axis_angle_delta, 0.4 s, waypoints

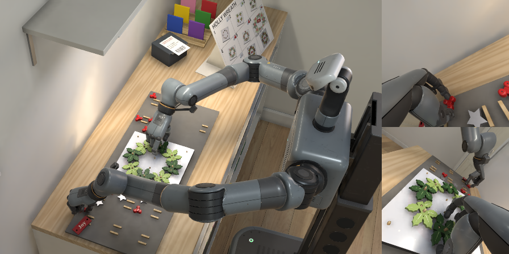R 571 -37 38, 0 1 -100, 28 96 1, 35, tips 17 11 112, 27 81 113, 6 44 71, -13 40 64. L 732 295 26, 0 0 -100, -98 -20 0, 7, tips 17 -30 123, 25 -63 125, 6 -45 64, -14 -43 57. Base. Camera 242 1154 1486, 12 -67 -73, -96 -26 7

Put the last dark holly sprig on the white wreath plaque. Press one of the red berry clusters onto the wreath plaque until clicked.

right position: 0.0 0.0 3.6; gripper: 3.5; thumb: 0.1 0.0 0.0; index: -0.1 0.0 0.0; middle: 0.0 -0.1 0.4; ring: 0.0 0.0 0.2
left gripper: 0.0; thumb: 0.3 -1.2 -0.3; index: -0.1 1.2 -0.4; middle: 0.0 0.0 0.0; ring: 0.0 0.0 0.0
base: 0.0 0.0 0.0
